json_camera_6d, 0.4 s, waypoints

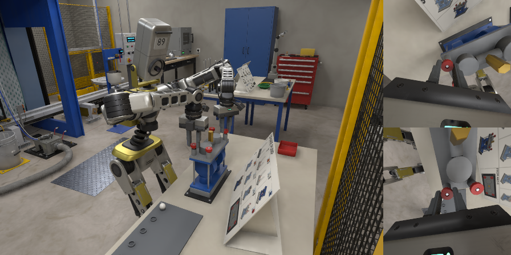R 9 68 999, 1 92 39, 92 14 -37, 27. L 160 9 1136, 1 92 39, -90 17 -40, 27. Base. Camera 696, -1 -92 -39
{"right": {"position": [0.009, 0.068, 0.999], "rotation": [0.398, -0.361, 0.843, 0.917, 0.144, -0.372], "gripper": 0.027}, "left": {"position": [0.160, 0.009, 1.136], "rotation": [0.436, 0.345, -0.831, -0.900, 0.175, -0.400], "gripper": 0.027}, "base": [0.000, 0.000, 0.000]}

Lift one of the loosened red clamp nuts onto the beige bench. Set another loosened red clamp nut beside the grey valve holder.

{"right": {"position": [0.010, 0.069, 0.999], "rotation": [-0.488, -0.336, 0.805, 0.873, -0.198, 0.447], "gripper": 0.000}, "left": {"position": [0.161, 0.009, 1.133], "rotation": [0.980, 0.069, -0.188, -0.200, 0.384, -0.901], "gripper": 0.000}, "base": [0.000, 0.000, 0.000]}
